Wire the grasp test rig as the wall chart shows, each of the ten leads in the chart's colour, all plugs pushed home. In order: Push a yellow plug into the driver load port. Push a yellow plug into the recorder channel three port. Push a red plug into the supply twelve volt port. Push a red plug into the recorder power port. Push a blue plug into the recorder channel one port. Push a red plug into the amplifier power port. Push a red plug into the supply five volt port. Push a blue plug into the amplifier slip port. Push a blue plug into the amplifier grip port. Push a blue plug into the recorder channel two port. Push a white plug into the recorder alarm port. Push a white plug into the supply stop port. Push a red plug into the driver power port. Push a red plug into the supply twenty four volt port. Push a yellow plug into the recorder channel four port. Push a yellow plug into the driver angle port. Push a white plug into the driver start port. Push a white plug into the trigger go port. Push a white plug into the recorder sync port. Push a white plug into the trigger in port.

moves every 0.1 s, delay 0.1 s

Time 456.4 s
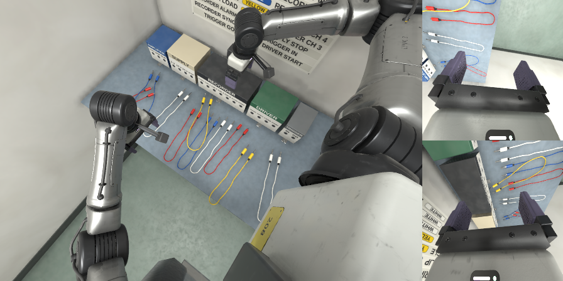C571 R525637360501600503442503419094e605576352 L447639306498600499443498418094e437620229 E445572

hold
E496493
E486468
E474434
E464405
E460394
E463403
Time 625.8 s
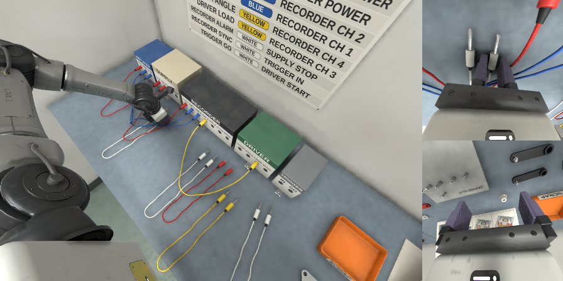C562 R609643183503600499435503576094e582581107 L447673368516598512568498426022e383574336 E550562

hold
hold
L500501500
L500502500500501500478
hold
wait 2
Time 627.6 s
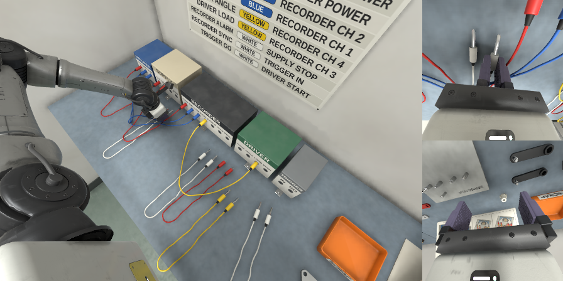C562 R609643183503600499435503576094e582581107 L447665369516598512567498426012e381570335 E550562

L502487502
L502486502
L503485503
L504482503
L505480504
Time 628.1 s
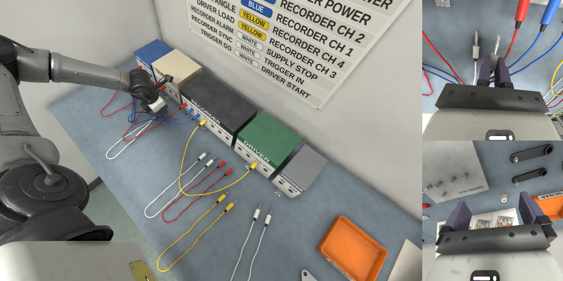C562 R609643183503600499435503576094e582581107 L449657370516598512567498426012e380567334 E550562

L505479504
L506479503
L507480501
L507480499
L507479496500499500500e497500498
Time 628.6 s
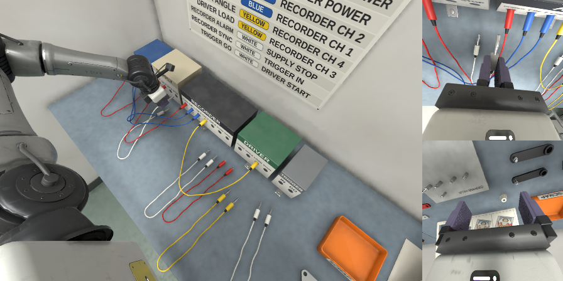C562 R609643183503600499435503576094e582581107 L452646371516598512567498426012e379564333 E550562

L508478494500498500500
L509477491500498500500
L509476487500497501500
L509476484500497500500
L510478483500498500500
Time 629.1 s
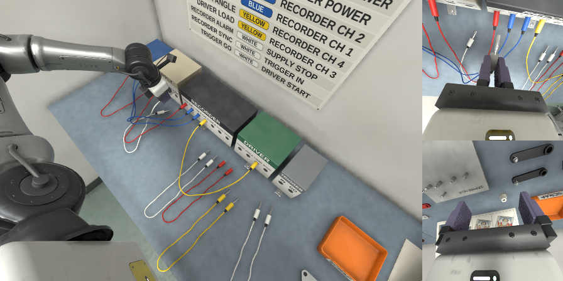C562 R609643183503600499435503576094e582581107 L457633365515598513570498429012e377563331 E550562

L511482482499498500500
L512487479499498500500
L514494474
L516501470
L517507467
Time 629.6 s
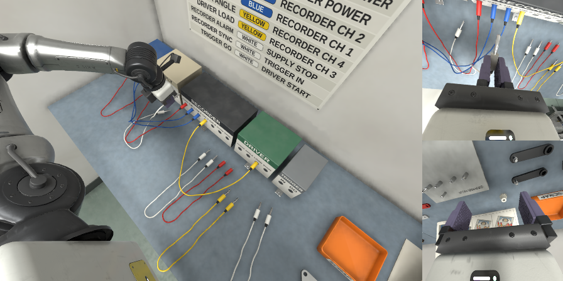C562 R609643183503600499435503576094e582581107 L464627352515598513572498431012e379564333 E550562

L518510466
L518511465
L517511466
L516514468
L516517472
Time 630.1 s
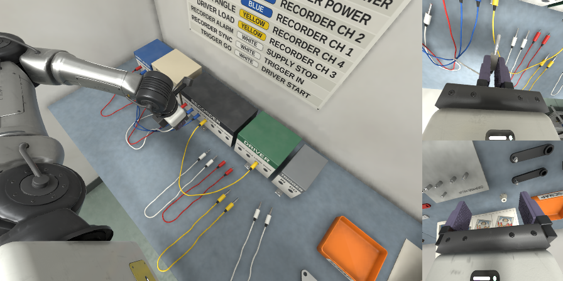C562 R609643183503600499435503576094e582581107 L474633334515598513572498431012e388575339 E550562

L516524478
L515530484
L515533489
L514534493
L513533496
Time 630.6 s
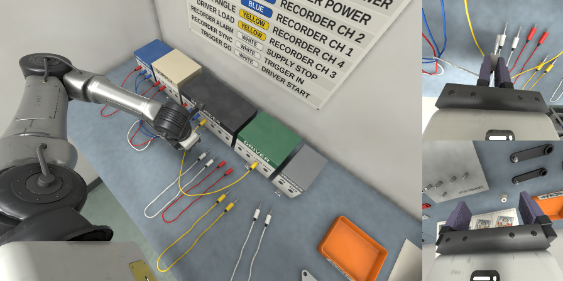C562 R609643183503600499435503576094e582581107 L482650326515598512572498431012e399591343 E550562

L513530499
L512523503e513514501
L510517506
L509510508
L507505507
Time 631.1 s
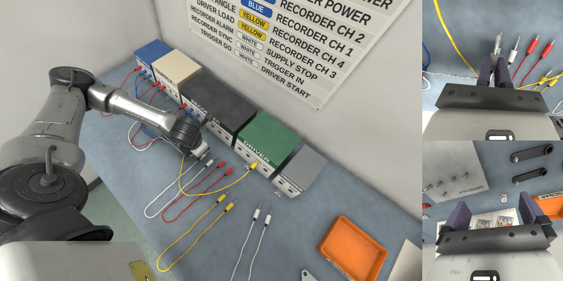C562 R609643183503600499435503576094e582581107 L488662328515598512572498431012e405599343 E550562

L506502506
L506501506
L507500506
L507500507
L506500506
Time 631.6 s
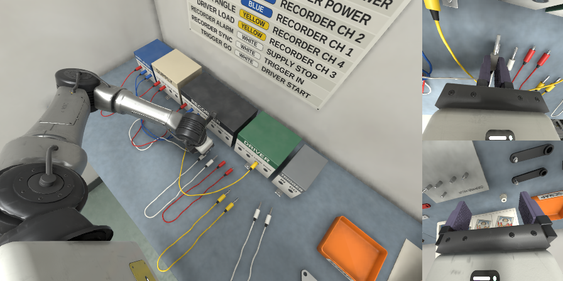C562 R609643183503600499435503576094e582581107 L492662331515598513572498431012e408600344 E550562

L504500505
L502500503
hold
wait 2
L502500502
L504500504500499500500
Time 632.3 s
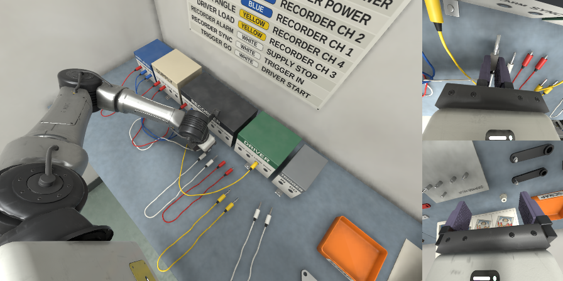C562 R609643183503600499435503576094e582581107 L493662333515598513572498431012e409601344 E550562

L506500505
L506500507
L506500507501500500500
L506500505
L505500505
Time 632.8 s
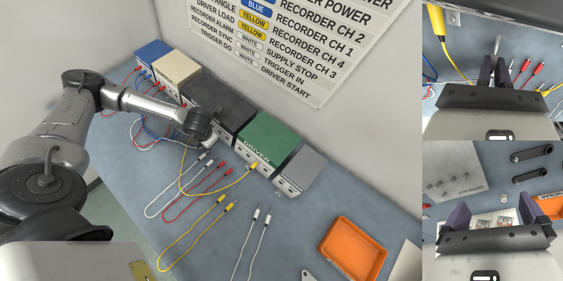C562 R609643183503600499435503576094e582581107 L496662336515598513573498431012e411602344 E550562

L504500505
L503500504
L503500503
L503500502
L503500502
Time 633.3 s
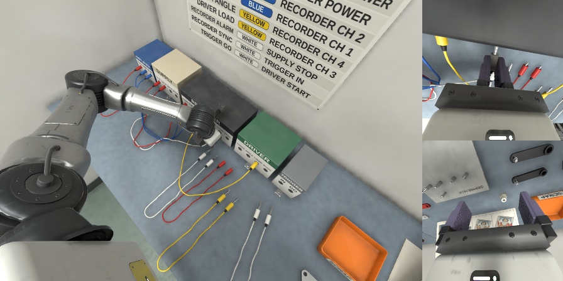C562 R609643183503600499435503576094e582581107 L498662338515598513573498431012e413602344 E550562

L502500502
L502499502
L502499503
L503500503
hold
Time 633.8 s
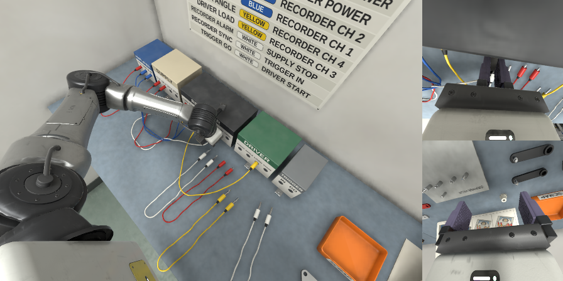C562 R609643183503600499435503576094e582581107 L499662339515598513572498431012e414602345 E550562

hold
hold
L501500501
L503500503
L504500504
L504500504
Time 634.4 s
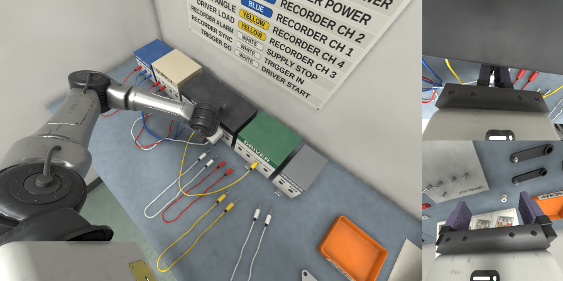C562 R609643183503600499435503576094e582581107 L500662340515598513572498431012e415603345 E550562

L504500505
L504500505
L504500505
L505500505
L506500506
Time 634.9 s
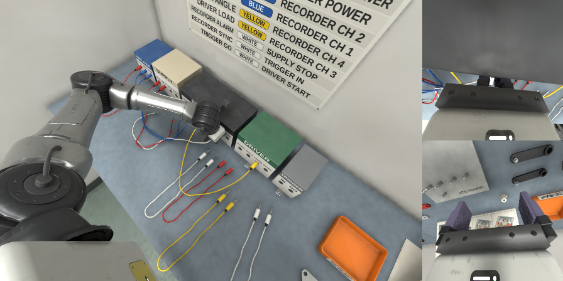C562 R611639178503600498435503576094e584578102 L503659336515598513572498431012e418600340 E550562

L507500507
L508499508
L508499508
L508500508
L507500507
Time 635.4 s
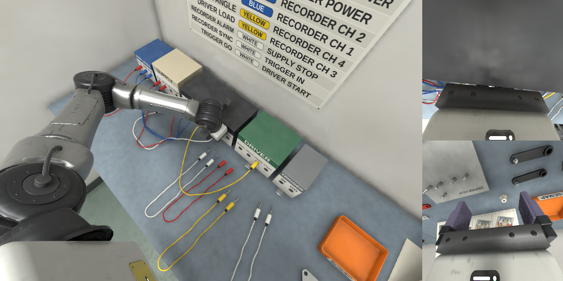C562 R611639178503600498435503576094e584578102 L505659338514598513573499431012e419600340 E550562

hold
hold
hold
L504500504
L503500503
L502500502
